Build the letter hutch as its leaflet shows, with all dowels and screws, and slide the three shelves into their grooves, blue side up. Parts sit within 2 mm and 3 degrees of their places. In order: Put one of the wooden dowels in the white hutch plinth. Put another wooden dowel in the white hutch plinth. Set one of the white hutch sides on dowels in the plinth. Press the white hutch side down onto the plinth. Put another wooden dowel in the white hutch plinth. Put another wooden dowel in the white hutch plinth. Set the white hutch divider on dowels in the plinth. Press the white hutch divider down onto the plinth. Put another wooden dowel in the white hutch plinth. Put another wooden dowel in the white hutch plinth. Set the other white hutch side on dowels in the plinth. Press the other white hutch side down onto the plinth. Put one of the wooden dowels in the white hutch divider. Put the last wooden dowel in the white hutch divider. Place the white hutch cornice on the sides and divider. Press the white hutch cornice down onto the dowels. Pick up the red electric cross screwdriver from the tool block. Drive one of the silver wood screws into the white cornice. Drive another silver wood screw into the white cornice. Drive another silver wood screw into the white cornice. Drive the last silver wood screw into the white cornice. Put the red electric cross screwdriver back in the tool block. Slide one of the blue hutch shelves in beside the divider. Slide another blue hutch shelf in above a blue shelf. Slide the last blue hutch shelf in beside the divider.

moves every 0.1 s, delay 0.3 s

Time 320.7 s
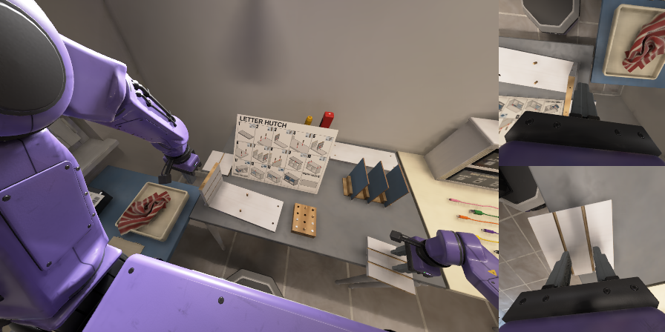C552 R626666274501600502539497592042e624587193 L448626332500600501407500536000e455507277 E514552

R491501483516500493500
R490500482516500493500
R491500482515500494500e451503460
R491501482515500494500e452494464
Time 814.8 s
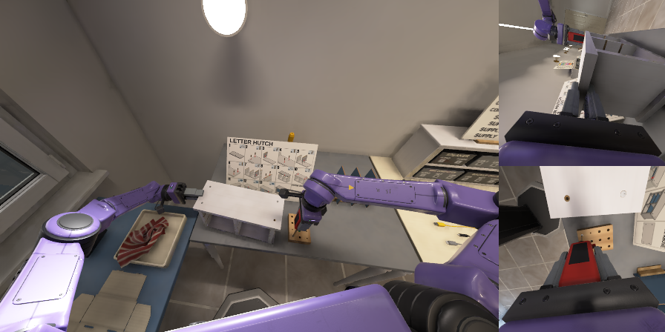C548 R545646314498600500514500599046e621572282 L451649345600499492501600500016e398596284 E490548

hold
R500501500
hold
hold
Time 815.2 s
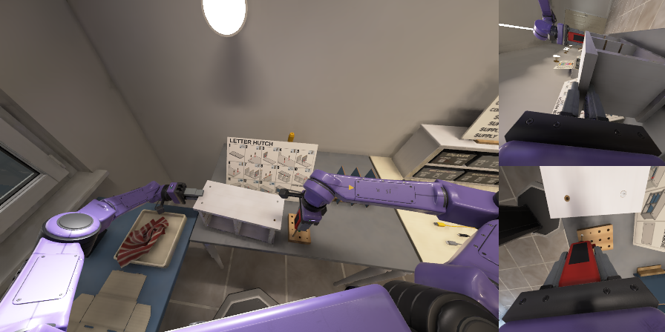C548 R545646314498600500514500599046e621572282 L451649345600499492500600500016e398596284 E490548

hold
hold
hold
hold
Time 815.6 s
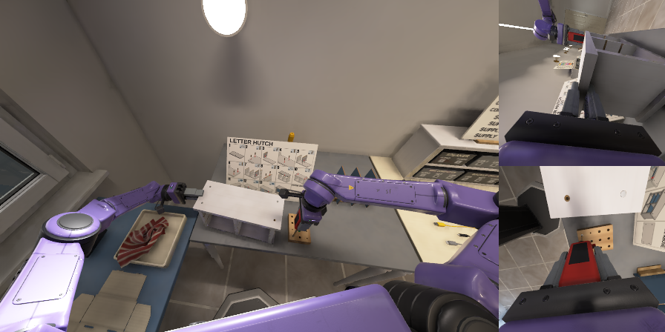C548 R545646314498600500514500599046e621572282 L451649345600499492501600500016e398596284 E490548

hold
hold
hold
hold
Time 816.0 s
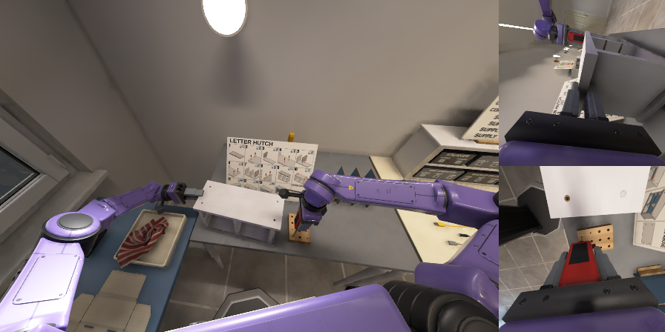C548 R545646314498600500514500599046e621572282 L451649345600499492501600500016e398596284 E490548

hold
hold
hold
hold
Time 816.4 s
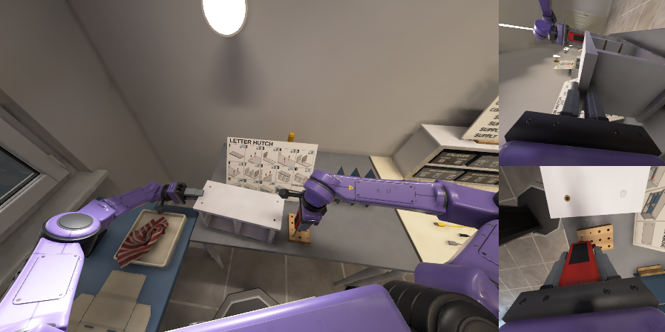C548 R545646314498600500514500599046e621572282 L451649345600499492501600500016e398596284 E490548

hold
R500500500
hold
R500501501
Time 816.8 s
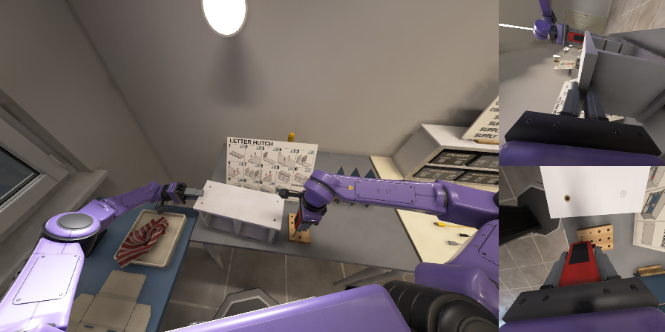C548 R545646314498600500514500599046e621572282 L451649345600499492501600500016e398596284 E490548

hold
hold
hold
hold
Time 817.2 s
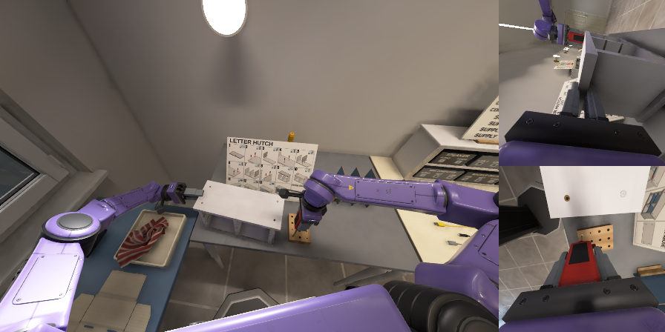C548 R545646314498600500514501599046e621572282 L451649345600499492501600500016e398596284 E490548

hold
hold
hold
hold
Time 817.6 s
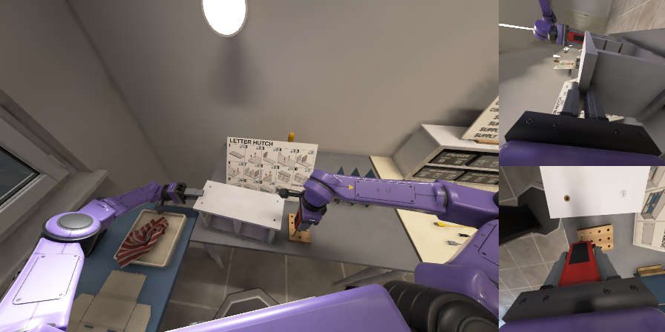C548 R545646314498600500514501599046e621572282 L451649345600499492501600500016e398596284 E490548

hold
hold
hold
hold
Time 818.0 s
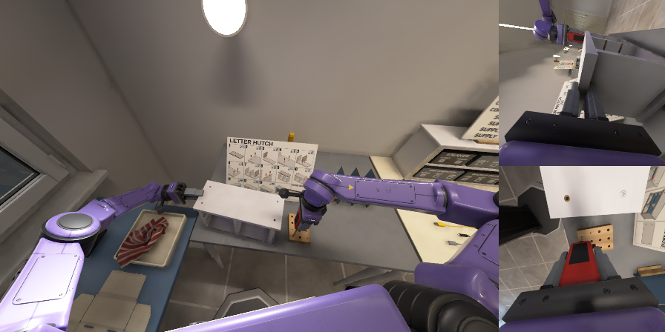C548 R545646314498600500514501599046e621572282 L451649345600499492501600500016e398596284 E490548

R500500500
hold
hold
R500501500500502500500
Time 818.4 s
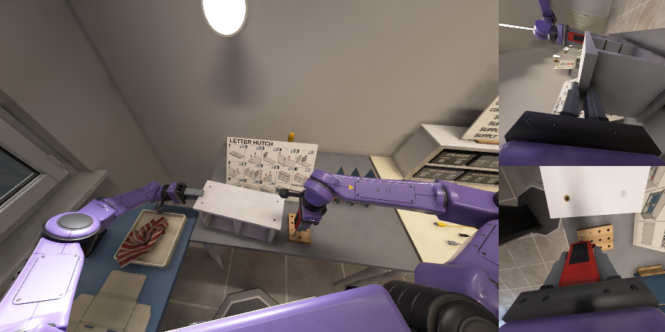C548 R545646314498600500514501599046e621572282 L451649345600499492501600500016e398596284 E490548

R500500500500504500500
R500500500500507500500
R500500500500508500500
R500500500500508500500
